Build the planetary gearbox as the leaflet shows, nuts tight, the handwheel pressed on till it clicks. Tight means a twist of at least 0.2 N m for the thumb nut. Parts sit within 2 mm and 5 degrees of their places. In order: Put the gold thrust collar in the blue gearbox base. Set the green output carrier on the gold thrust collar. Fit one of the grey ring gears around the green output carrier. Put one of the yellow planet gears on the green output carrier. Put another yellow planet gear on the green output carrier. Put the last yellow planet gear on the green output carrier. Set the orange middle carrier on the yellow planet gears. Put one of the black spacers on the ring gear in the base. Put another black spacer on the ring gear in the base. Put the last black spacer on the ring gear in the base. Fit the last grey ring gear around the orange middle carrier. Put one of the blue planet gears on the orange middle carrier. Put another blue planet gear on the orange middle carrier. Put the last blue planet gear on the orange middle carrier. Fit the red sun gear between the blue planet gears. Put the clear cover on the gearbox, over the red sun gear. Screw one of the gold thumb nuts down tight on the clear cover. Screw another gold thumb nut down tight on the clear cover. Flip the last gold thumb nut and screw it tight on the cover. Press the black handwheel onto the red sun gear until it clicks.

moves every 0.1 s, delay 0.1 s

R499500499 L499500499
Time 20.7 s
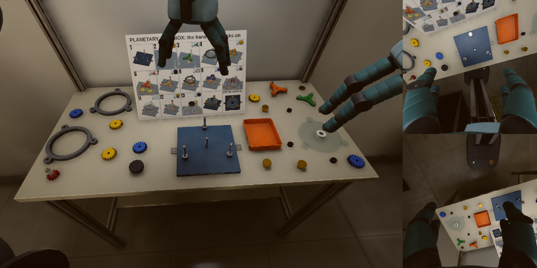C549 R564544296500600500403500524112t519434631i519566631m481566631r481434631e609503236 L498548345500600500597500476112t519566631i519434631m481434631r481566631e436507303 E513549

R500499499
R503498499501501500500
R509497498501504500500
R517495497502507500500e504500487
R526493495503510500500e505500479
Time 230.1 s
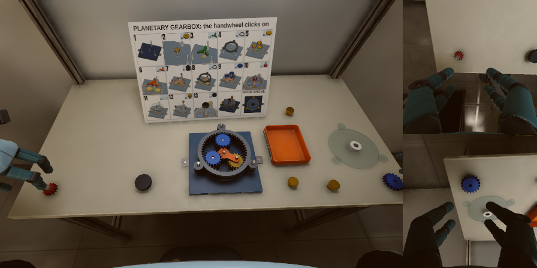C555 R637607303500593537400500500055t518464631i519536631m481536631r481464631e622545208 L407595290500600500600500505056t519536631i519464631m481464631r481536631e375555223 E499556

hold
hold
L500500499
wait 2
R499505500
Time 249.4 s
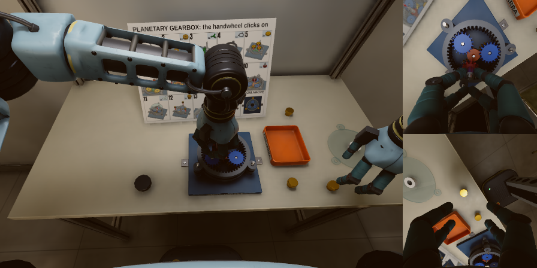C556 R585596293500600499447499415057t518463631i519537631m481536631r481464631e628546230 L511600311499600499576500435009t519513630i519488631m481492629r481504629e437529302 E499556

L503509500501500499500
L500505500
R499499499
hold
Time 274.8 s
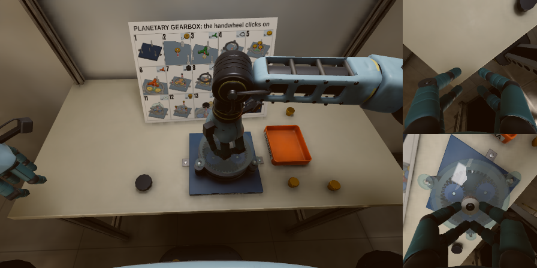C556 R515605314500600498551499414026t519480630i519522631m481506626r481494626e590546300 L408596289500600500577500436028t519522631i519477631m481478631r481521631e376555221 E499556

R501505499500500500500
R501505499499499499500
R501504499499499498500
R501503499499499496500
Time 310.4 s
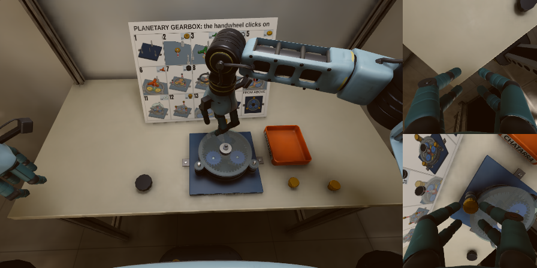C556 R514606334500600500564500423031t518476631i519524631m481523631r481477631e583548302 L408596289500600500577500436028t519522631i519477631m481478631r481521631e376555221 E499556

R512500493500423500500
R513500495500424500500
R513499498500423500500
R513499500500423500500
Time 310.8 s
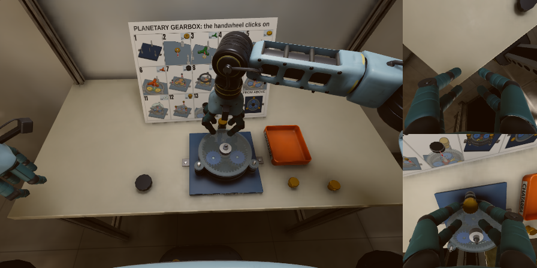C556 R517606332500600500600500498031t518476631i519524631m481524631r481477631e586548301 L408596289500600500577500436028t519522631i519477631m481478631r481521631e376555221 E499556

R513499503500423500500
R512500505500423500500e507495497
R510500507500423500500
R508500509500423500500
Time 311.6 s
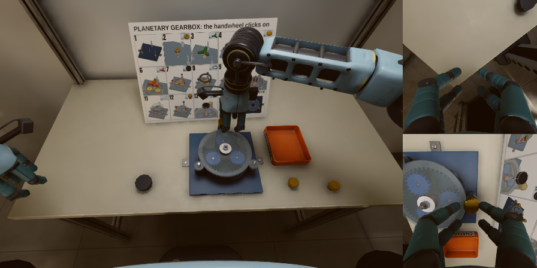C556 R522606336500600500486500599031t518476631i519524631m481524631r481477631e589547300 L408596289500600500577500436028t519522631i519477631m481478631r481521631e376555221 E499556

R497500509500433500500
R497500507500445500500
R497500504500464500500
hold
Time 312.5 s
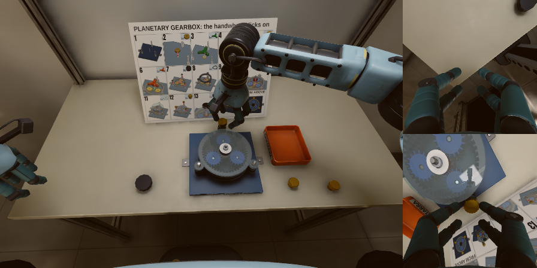C556 R521606340500600500418500557031t518476631i519524631m481524631r481477631e586547301 L408596289500600500577500436028t519522631i519477631m481478631r481521631e376555221 E499556

R502499498500507500500
R503499497500513500500t500504500m500496500r500505500
R504500496500521500500t500504500i500501500m500496500r500505500
R505500494500535500500t500504500m500496500r500505500
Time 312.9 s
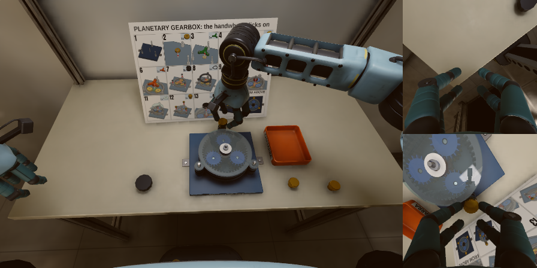C556 R521606340500600500423500564025t518480631i519522631m481520631r481482631e587547301 L408596289500600500577500436028t519522631i519477631m481478631r481521631e376555221 E499556

R506500492500549500500t500504500m500496500r500505500
R505499489500562501500t500504500m500496500r500505500
R503499488500570501500t500499500m500496500r500505500e507499497
R500499487500575500500m500496500e505497498
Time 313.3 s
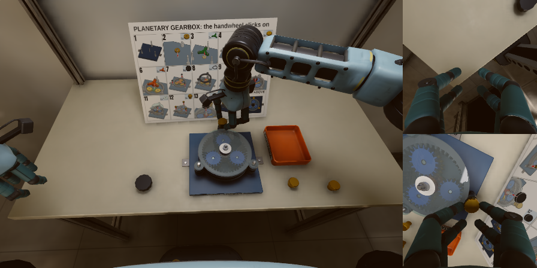C556 R522606337500600500468500595024t518484631i519524631m481516631r481487631e588548300 L408596289500600500577500436028t519522631i519477631m481478631r481521631e376555221 E499556

R498500487500577500500m500496500
R495500488500578500500m500496500
R493500489500578500500t500507498i500490497m500492497r500509496
R491499491500578501500t500518493i500472489m500477487r500525486
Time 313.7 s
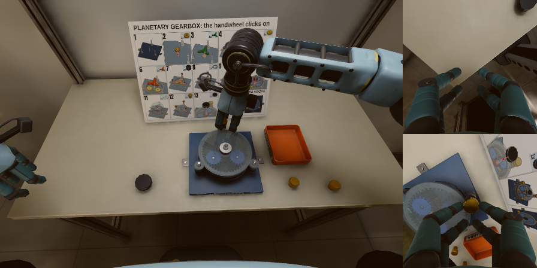C556 R521606333500600500559500580024t518482631i519523631m481510630r481491631e590546300 L408596289500600500577500436028t519522631i519477631m481478631r481521631e376555221 E499556

R490500493500578501500t500528485i500459476m500465474r500537472
R489499496500578501500t501529483i500458473m500466473r500534471
R488499498500578500500t501529483i500458473m500466473r500534472
R489499501500578500500
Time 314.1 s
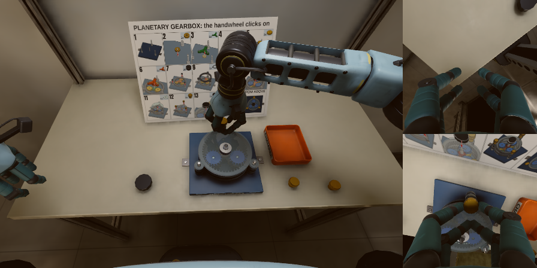C556 R518606332500600500599500517019t518485630i519520630m481506628r481497628e588547300 L408596289500600500577500436028t519522631i519477631m481478631r481521631e376555221 E499556

R490499504500579500500t500528484
R491499507500579501500e489499504
R493499508500577501500
R496499508500568501500
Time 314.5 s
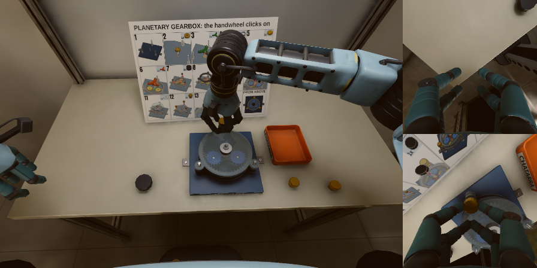C556 R514606333500600500576499435019t518485630i519520630m481506628r481497628e584548302 L408596289500600500577500436028t519522631i519477631m481478631r481521631e376555221 E499556

R498499507500555500500
R500499504500536500500
R501499502
hold
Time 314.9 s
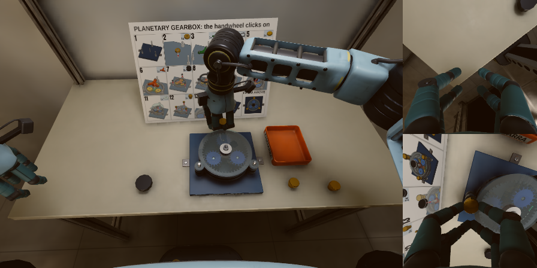C556 R513607335500600499528499404019t518485630i519520630m481506628r481497628e582548302 L408596289500600500577500436028t519522631i519477631m481478631r481521631e376555221 E499556

hold
hold
R502499499501505500500
R502499500501512500500
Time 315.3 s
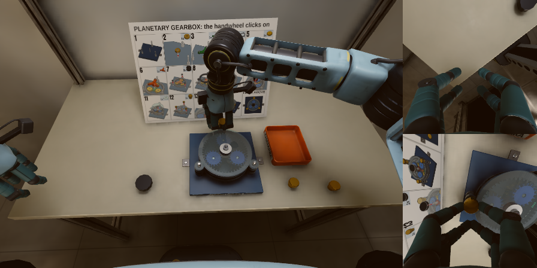C556 R513607336500600499524500403019t518485630i519520630m481506628r481497628e582549302 L408596289500600500577500436028t519522631i519477631m481478631r481521631e376555221 E499556

R502499502500520500500
R502499503500525500500
R502499503500529500500
R503499504500530500500
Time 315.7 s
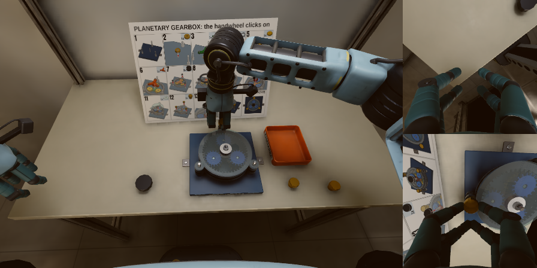C556 R513607337500600500503500400019t518485630i519520630m481506628r481497628e582549302 L408596289500600500577500436028t519522631i519477631m481478631r481521631e376555221 E499556

R503499504500531500500
R503499503500530500500
R503499502500526500500
R503499501500520500500
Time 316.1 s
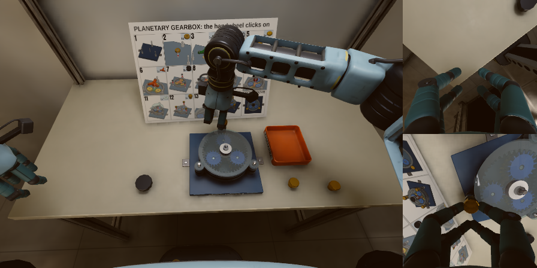C556 R513607338500600500470500405019t518485630i519520630m481506628r481497628e581549303 L408596289500600500577500436028t519522631i519477631m481478631r481521631e376555221 E499556

R503499500500513500500
hold
hold
hold
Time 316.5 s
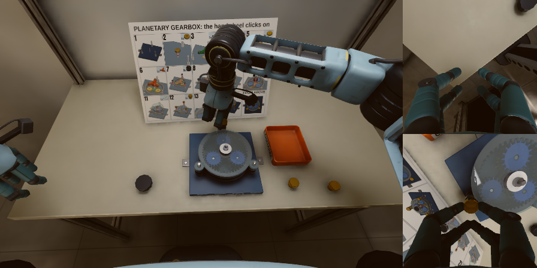C556 R513607339500600500456499410019t518485630i519520630m481506628r481497628e581549302 L408596289500600500577500436028t519522631i519477631m481478631r481521631e376555221 E499556

hold
R502499499500505499500
R503499500500511499500
R504499501500519500500
R505499502500525500500
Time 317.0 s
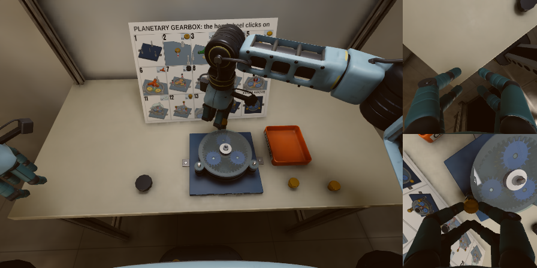C556 R513607339500600500452500412019t518485630i519520630m481506628r481497628e581549303 L408596289500600500577500436028t519522631i519477631m481478631r481521631e376555221 E499556

R505499502500529500500
R506499502500531500500
R506499501500531500500
R506499501501530500500
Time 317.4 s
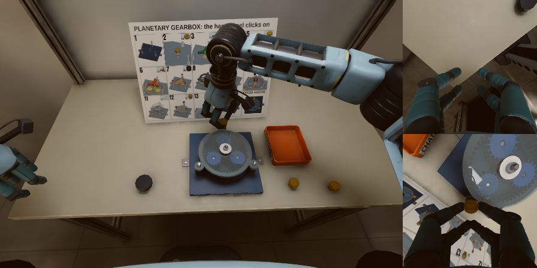C556 R515607340500600499429500430019t518485630i519520630m481506628r481497628e581549302 L408596289500600500577500436028t519522631i519477631m481478631r481521631e376555221 E499556

R505499500500526500500
R505499500500520500500
R503499499500512500500
hold
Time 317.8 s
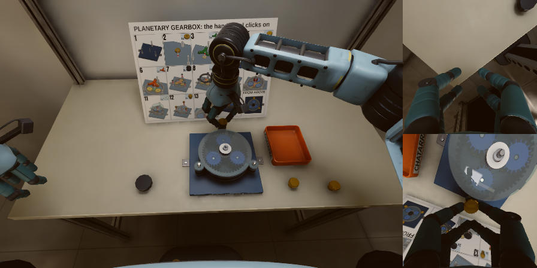C556 R516607341500600500411500455019t518485630i519520630m481506628r481497628e582550302 L408596289500600500577500436028t519522631i519477631m481478631r481521631e376555221 E499556

hold
hold
hold
R503499499500506500500
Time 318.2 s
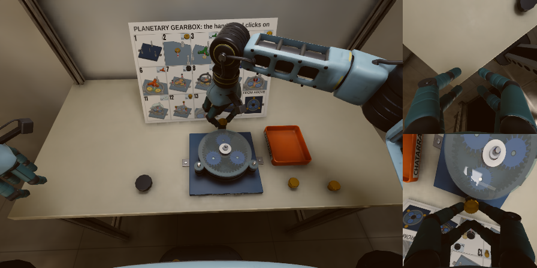C556 R516607341500600500409500459019t518485630i519520630m481506628r481497628e582550302 L408596289500600500577500436028t519522631i519477631m481478631r481521631e376555221 E499556

R504499499500512500500
R505499499500520500500
R506499499500525500500
R506499499500529500500
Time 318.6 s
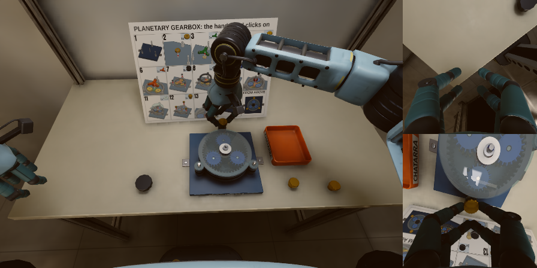C556 R517607341500600500404500472019t518485630i519520630m481506628r481497628e583550302 L408596289500600500577500436028t519522631i519477631m481478631r481521631e376555221 E499556

R507499498500530500500
R507499498500531500500e504496499
R506499498500530500500e503498499
R506499498500526500500e503498499
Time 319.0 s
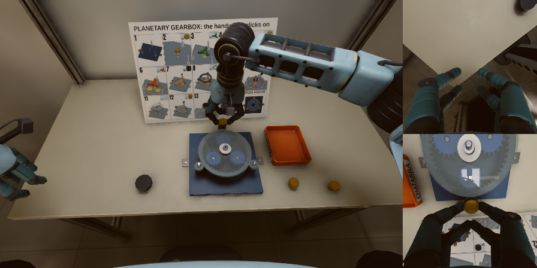C556 R518607341500600500400500505019t518485630i519520630m481506628r481497628e584550301 L408596289500600500577500436028t519522631i519477631m481478631r481521631e376555221 E499556

R505499498500520500500
R503499498500512500500
hold
hold
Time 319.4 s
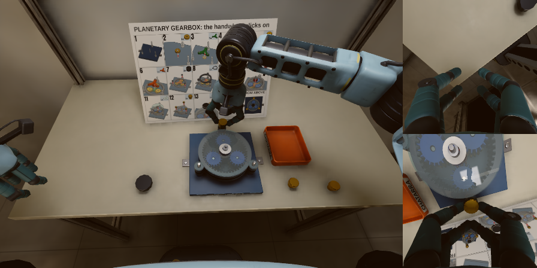C556 R519607341500600500403500526019t518485630i519520630m481506628r481497628e585550301 L408597289500600500577500436028t519522631i519477631m481478631r481521631e376555221 E499556

hold
hold
Rt500515494i500476490m500481489r500519489
R501499499500498500500t500501500i500501500m500499500r500499500
R501499499500496500500t500498500i500502500m500502500r500498500
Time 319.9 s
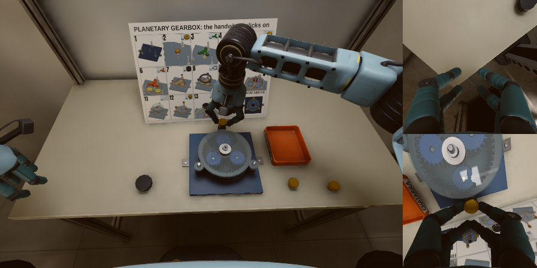C556 R519607341500600500404500527019t518485630i519520630m481506628r481497628e585550301 L408597289500600500577500436028t519522631i519477631m481478631r481521631e376555221 E499556

R500499499500494500500t500496500i500504500m500504500r500496500
R499499499500488500500t500493500i500506500m500511501r500488501
R498499500500480500500t501492501i500506500m500512502r500485502
R495499500500466500500t501496501i500503500m500511502r500486502
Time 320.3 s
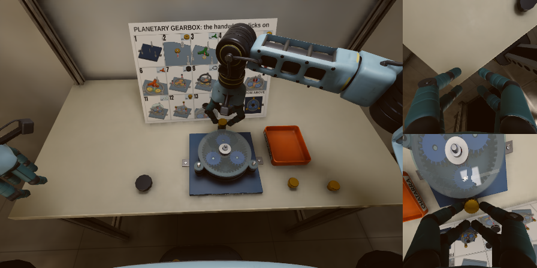C556 R519607341500600500402500518030t518479630i519526631m481513629r481489629e585550301 L408597289500600500577500436028t519522631i519477631m481478631r481521631e376555221 E499556

R493500500500453500500i500498500m500508501r500491501
R492500498500445500500i500495500r500495501
R491500497501442500500i500496500
R492499495501442500500r500498500
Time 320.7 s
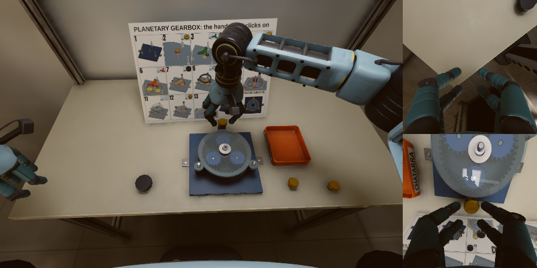C556 R517607341500600500403500476033t519477631i519526631m481522631r481479631e583550302 L408597289500600500577500436028t519522631i519477631m481478631r481521631e376555221 E499556

R493499494501442500500
R494499492500443500500r500499500
R495500492500443500500
R496500491500447500500
